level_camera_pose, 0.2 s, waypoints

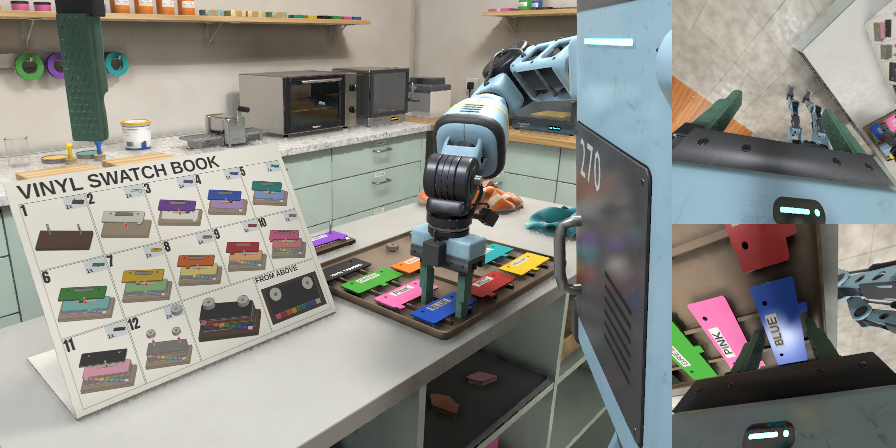R 175 410 864, 0 100 0, 69 0 -72, 58. L -166 49 307, 0 100 0, 19 0 98, 110. Base. Camera 434, 0 30 95, 100 0 0
R544603466500600500569500428058 L459512327500600500519500598110 B500500500

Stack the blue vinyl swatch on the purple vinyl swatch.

R544602466500600500569500428019
